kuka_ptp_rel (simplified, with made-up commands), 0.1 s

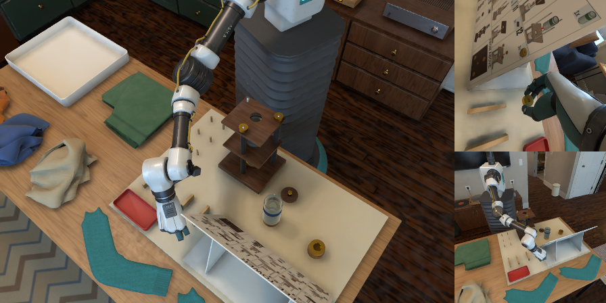R joints 18 57 49 67 -54 -21, 391 -696 82, -7 7 -100, 96 -27 -9, 20, tips 16 28 125, 24 63 125, 5 62 126, -10 42 57, -22 42 51. Torso joints 417. Base. Camera 896 -804 1199, -49 27 -83, 53 85 -3

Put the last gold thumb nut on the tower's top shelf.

PTP_REL {A1 -0.43, A2 0.13, A3 0.54, A4 0.05, A5 0.08, A6 0.43}
GRIP(5.2)
SET_base({forward 0.2, left 2.2, turn_left -0.44})
